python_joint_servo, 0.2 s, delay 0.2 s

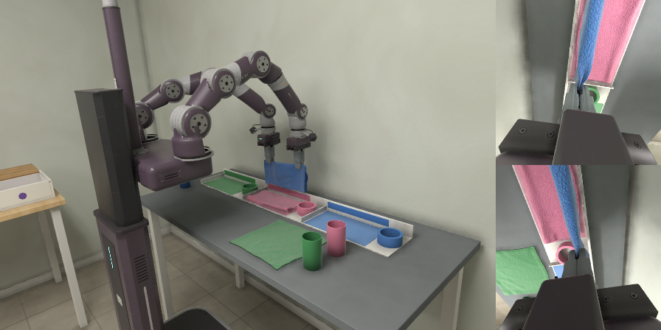R joints 4 46 13 81 -1 39 -94, 529 -223 178, 0 -1 -100, 100 1 0, 5. L joints -27 58 8 64 0 49 -64, 529 -49 172, 0 0 -100, -100 2 0, 7. Torso joints 788. Base. Camera -488 -1132 593, 61 74 -28, 76 -65 -7
right.servo_j([0.068, 0.809, 0.232, 1.417, -0.011, 0.682, -1.640])
right.gripper.move(0.005)
left.servo_j([-0.470, 1.019, 0.137, 1.120, 0.000, 0.862, -1.117])
left.gripper.move(0.007)
torso.move(0.788)
base.move(0.000, 0.000, 0.000)

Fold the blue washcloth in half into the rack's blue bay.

right.servo_j([0.074, 0.811, 0.232, 1.415, -0.008, 0.683, -1.650])
right.gripper.move(0.000)
left.servo_j([-0.475, 1.024, 0.135, 1.114, -0.003, 0.867, -1.110])
left.gripper.move(0.006)
base.move(0.000, -0.025, 0.000)
